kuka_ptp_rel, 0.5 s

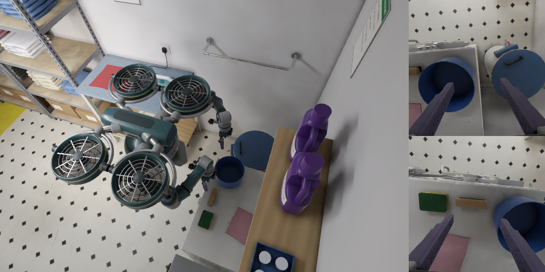R joints 93 20 -83 92 -87 98 -108, 344 -57 210, 0 0 -100, 0 100 0, 80. L joints 86 46 -69 100 -89 109 -126, 347 203 232, 0 0 -100, 0 100 0, 80. Torso joints 621. Camera 597 -506 1449, -26 48 -84, 93 36 -8

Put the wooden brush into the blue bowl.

R: PTP_REL {A1 -0.04, A2 -0.05, A3 0.46, A4 0.00, A5 -0.01, A6 0.45, A7 0.06}
L: PTP_REL {A1 0.28, A2 0.01, A3 -0.17, A4 0.00, A5 0.22, A6 0.00, A7 0.07}
SET_torso({t1 -15.7})
